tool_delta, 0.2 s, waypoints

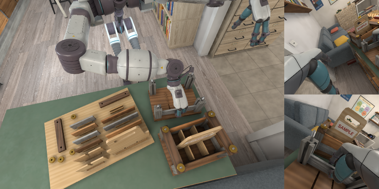R 149 716 310, 3 100 -5, 14 -5 -99, 9, tips 20 42 152, 33 71 155, 6 72 155. L 478 477 605, 1 100 0, -34 0 94, 119, tips 21 14 152, 30 -130 154, 6 -130 154. Camera 1523, -6 86 50, 100 7 0

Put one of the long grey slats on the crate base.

R500500500500500500513t501494500i500508499m501507499 L500500500
